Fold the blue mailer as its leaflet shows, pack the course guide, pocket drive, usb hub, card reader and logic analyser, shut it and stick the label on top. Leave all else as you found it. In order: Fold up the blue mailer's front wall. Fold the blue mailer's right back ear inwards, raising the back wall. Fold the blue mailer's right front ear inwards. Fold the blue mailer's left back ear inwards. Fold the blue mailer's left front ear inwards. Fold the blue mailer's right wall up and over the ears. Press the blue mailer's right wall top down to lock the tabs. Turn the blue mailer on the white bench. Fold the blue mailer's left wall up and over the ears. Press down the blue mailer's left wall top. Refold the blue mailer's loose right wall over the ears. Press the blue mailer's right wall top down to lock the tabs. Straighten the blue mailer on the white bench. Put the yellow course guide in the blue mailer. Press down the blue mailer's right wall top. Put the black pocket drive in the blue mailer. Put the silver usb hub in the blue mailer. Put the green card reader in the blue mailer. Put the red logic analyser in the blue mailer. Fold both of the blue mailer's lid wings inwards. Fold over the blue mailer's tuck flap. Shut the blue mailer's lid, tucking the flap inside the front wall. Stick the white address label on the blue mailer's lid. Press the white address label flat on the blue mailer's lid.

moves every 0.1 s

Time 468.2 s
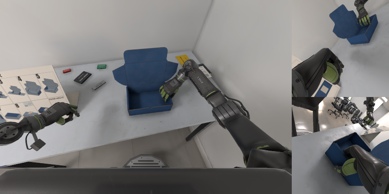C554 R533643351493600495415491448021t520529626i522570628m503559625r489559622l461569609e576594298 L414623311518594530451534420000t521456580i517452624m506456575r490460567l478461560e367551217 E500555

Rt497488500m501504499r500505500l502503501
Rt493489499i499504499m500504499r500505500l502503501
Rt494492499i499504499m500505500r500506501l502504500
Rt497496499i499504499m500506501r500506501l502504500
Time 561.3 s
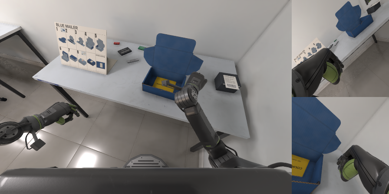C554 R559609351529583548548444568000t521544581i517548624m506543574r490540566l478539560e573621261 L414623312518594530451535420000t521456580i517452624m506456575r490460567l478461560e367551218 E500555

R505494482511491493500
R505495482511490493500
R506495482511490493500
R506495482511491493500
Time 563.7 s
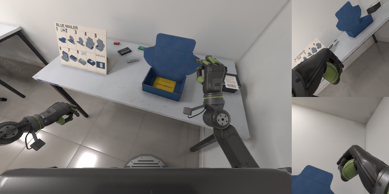C554 R548567343482511598504401512000t521544581i517548624m506543574r490540566l478539560e593616234 L414623312518594530451535420000t521456580i517452624m506456575r490460567l478461560e367551218 E500555

R482491488505480490500e497501492
R484501489499481488500e497501492
R487510489495483487500e497501492
R491518490491485486500e498500492
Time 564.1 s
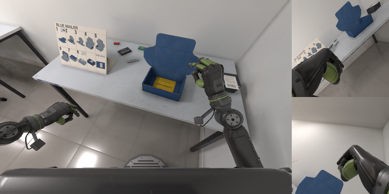C554 R541570337460519590483402513000t521544581i517548624m506543574r490540566l478539560e592617230 L414623312518594530451535420000t521456580i517452624m506456575r490460567l478461560e367551218 E500555

R496526491486488485500e497500492
R503532492482491486500e498500493
R509536492480494487500e499500493
R515538492478497488500e499499493
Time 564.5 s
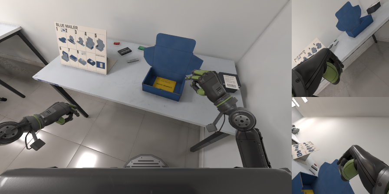C554 R542585334457550576461414534000t521544581i517548624m506543574r490540566l478539560e591617227 L414623312518594530451535420000t521456580i517452624m506456575r490460567l478461560e367551218 E500555

R520538491477500489500e499499493
R524536491477503490500e499499494
R525533490478505492500e499499495
R526529489480506493500e500499495
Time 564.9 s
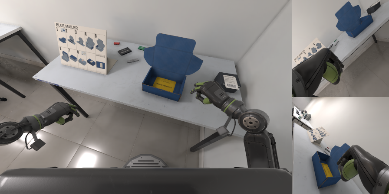C554 R553601329469576556454436561000t521544581i517548624m506543574r490540566l478539560e590616224 L414623312518594530451535420000t521456580i517452624m506456575r490460567l478461560e367551218 E500555

R525525489482507494500e500499496
R522520490484507495500e500499497
R518516491487506496500e500499498
R515511492490505497500
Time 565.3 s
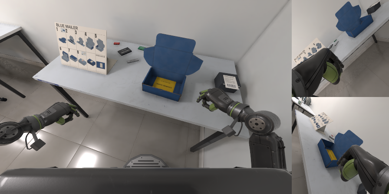C554 R562610324479589541457454577000t521544581i517548624m506543574r490540566l478539560e590616222 L414623312518594530451535420000t521456580i517452624m506456575r490460567l478461560e367551218 E500555

R510507495493504498500e500500499
R506503498
hold
R501500500
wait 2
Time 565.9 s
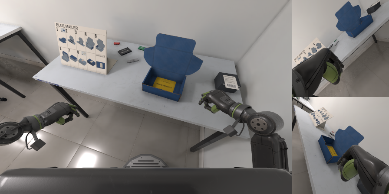C554 R564612322481591538458458580000t521544581i517548624m506543574r490540566l478539560e590616222 L414623312518594530451535420000t521456580i517452624m506456575r490460567l478461560e367551218 E500555

hold
hold
R500500501
hold
R500500501
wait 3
L501499501
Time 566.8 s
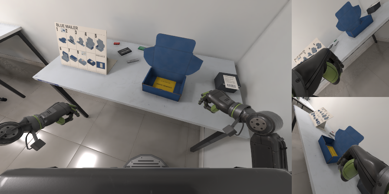C554 R564612323481591538458458580000t521544581i517548624m506543574r490540566l478539560e590616222 L414623312518594530451535420000t521456580i517452624m506456575r490460567l478461560e367551218 E500555

L501497504501500500500
L502495508503500500500
L503492512505500500500
L505489517507499501500
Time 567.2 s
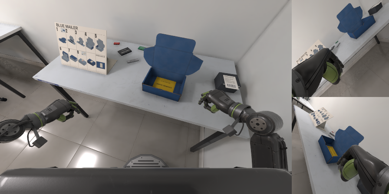C554 R564612323481591538458458580000t521544581i517548624m506543574r490540566l478539560e590616222 L414621316517592535451539422000t521456580i517452624m506456575r490460567l478461560e366552220 E500555

L507487521508498501500
L510485525509499500500
L511483529511498499500
L513481531512496499500
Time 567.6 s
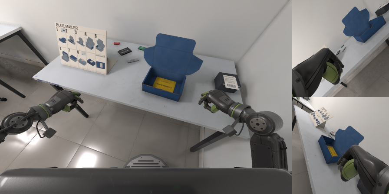C554 R564612323481591538458458580000t521544581i517548624m506543574r490540566l478539560e590616222 L418614328517586548454550427000t521456580i517452624m506456575r490460567l478461560e364548229 E500555

L515481532512495499500
L517482533512494498500
L518483533513492496500
L519486532512489495500e503514535
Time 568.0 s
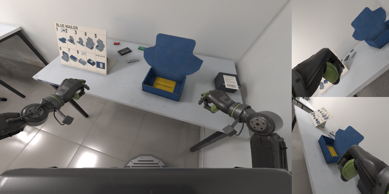C554 R564612323481591538458458580000t521544581i517548624m506543574r490540566l478539560e590616222 L425606342514575565464565433000t521456580i517452624m506456575r490460567l478461560e364551243 E500555

L518490529509486495500e506520535
L516496525506483495500e508527533
L512502520503481494500e511532531
L509510514499478494500e514538527
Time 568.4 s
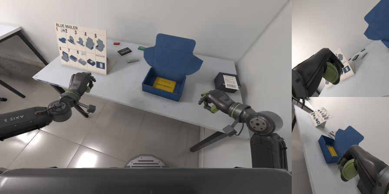C554 R564612323481591538458458581000t521544581i517548624m506543574r490540566l478539560e590616222 L431606353503570572487571431000t521456580i517452624m506456575r490460567l478461560e367561257 E500555

L508515507496477494500e518544523
L511515500493478494500e521547518
L517509497493483495500e524548513
L520498496494488496500e526546507
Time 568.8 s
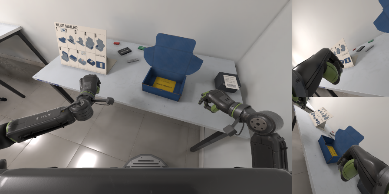C554 R564612323481591538458458580000t521544581i517548624m506543574r490540566l478539560e590616222 L436611353490577564513564425000t521456580i517452624m506456575r490460567l478461560e376580265 E500555

L518490496496491496500e527544502
L513489495496492495500e528543497
L505492492494491494500e530541492
L498497488492490494500e531538488
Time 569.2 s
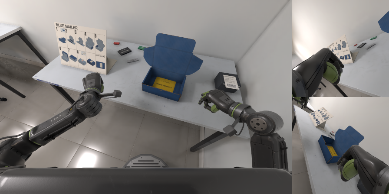C554 R564612323481591538458458580000t521544581i517548624m506543574r490540566l478539560e590616222 L440608350489583555528556422000t521456580i517452624m506456575r490460567l478461560e387599264 E500555

L491502485490490495500e532536484
L486506483489490495500e532533481
L483510480488489494500e532530479
L481512477488490494500e531526478
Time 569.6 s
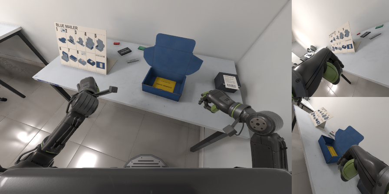C554 R564612323481591538458458580000t521544581i517548624m506543574r490540566l478539560e590616222 L434612342489592538545539419000t521456580i517452624m506456575r490460567l478461560e401613256 E500555

L479513476488491495500e529522477
L478514475488491495500e528518478
L479515474489491495500e527515479
L480516473489492496500e525513479
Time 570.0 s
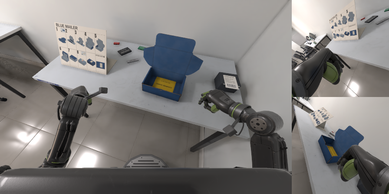C554 R564612323481591538458458580000t521544581i517548624m506543574r490540566l478539560e590616222 L425619330493598521557521421000t521456580i517452624m506456575r490460567l478461560e413621246 E500555

L482515473490493496500e523510481
L484513474490494497500e520507482
L486513476491495497500e517505484
L488511479493496497500e515504486
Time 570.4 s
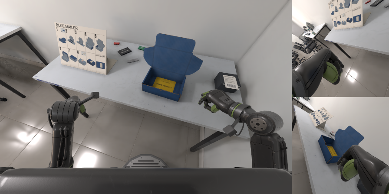C554 R564612323481591538458458580000t521544581i517548624m506543574r490540566l478539560e589616222 L418625319498600507564507424000t521456580i517452624m506456575r490460567l478461560e421624238 E500555

L490510481494496498500e512504489
L493507485495497499500e509502492
L495505489496498499500
L497503494
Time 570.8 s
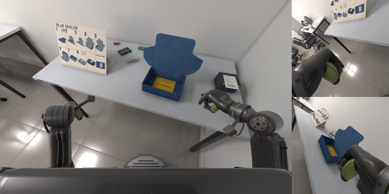C554 R564612323481591538458458580000t521544581i517548624m506543574r490540566l478539560e590616222 L416628313500600501567501426000t521456580i517452624m506456575r490460567l478461560e425625234 E500555

hold
hold
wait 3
L499500500
L498500500
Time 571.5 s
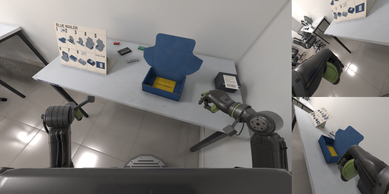C554 R564612323481591538458458580000t521544581i517548624m506543574r490540566l478539560e590616222 L415628313500600501567501426000t521456580i517452624m506456575r490460567l478461560e425625233 E500555

hold
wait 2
Lt500500502i499497501
Lt499502518i499483504m499499511
Lt497519538i501467505m499489532
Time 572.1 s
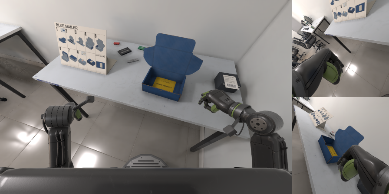C554 R564612323481591538458458580000t521544581i517548624m506543574r490540566l478539560e590616222 L415628313500600501567501426000t521456586i516447626m506456578r490460567l478461560e425625233 E500555

Lt495542540i505452500m499459546
Lt496551523i505465498m501446537l501500500
Li506477495m501456515
Lt499517497m501475501
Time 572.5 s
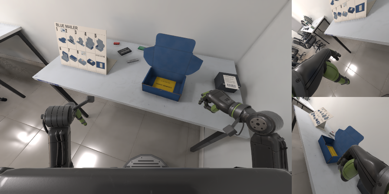C554 R564612323481591538458458580000t521544581i517548624m506543574r490540566l478539560e590616222 L415628313500600501567501426088t516506625i522400626m506405626r490460567l478461560e425625233 E500555

Lt500506498m501489499
hold
Lt500502500i500499500m500498500
hold
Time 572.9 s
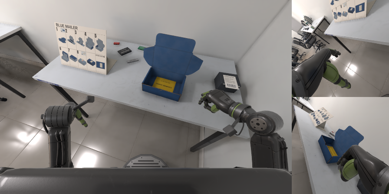C554 R564612323481591538458458580000t521544581i517548624m506543574r490540566l478539560e590616222 L415628313500600501567501426096t515512623i524394624m506394625r490460567l479461560e425625233 E500555

hold
B503503495
B509508485
B516513473
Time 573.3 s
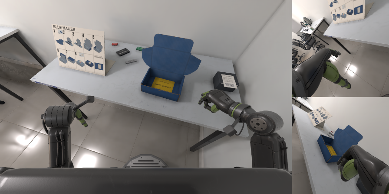C554 R563612323480590538458457580000t521544581i517548624m506543574r490540566l478539560e589616223 L415627313499600501567501426096t515512623i524394624m506394625r490460566l479461560e425625233 E500555

B523518461
B530524451
B536528442
B540531434
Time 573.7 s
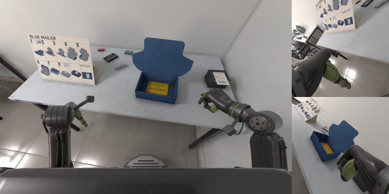C554 R563612323481591538458458580000t521544581i517548624m506543574r490540566l478539560e591616223 L415628313500600501567501426096t515512623i524394624m506394625r490460567l479461560e427625230 E500555

B544534428
B547536423
B548536422
B549536421
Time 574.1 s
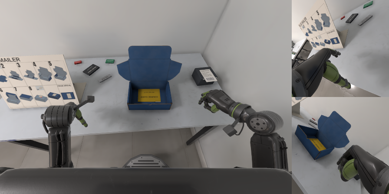C554 R564612323481591538458458580000t521544581i517548624m506543574r490540566l478539560e592616223 L415628313500600501567501426096t515512623i524394624m506394625r490460567l479461560e428625229 E500555

L501499501499500500500 B548536422
B546535425
B543533430
B538529437
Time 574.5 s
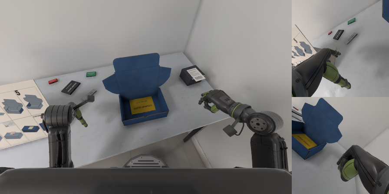C554 R564612323481591538458458580000t521544581i517548624m506543574r490540566l478539560e592616222 L415628312500600500567500426096t515512623i524394624m506394625r490460567l479461560e427625230 E500555

B533526445
B527522455
B521517465
B514511476
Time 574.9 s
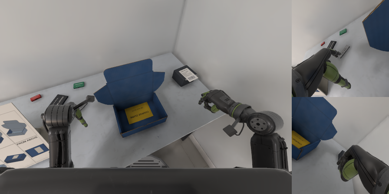C554 R564612322481591538458458581000t521544581i517548624m506543574r490540566l478539560e591616221 L416628312500600499567500426096t515512623i524394624m506394625r490460567l479461560e426625232 E500555

B506506488
hold
hold
hold
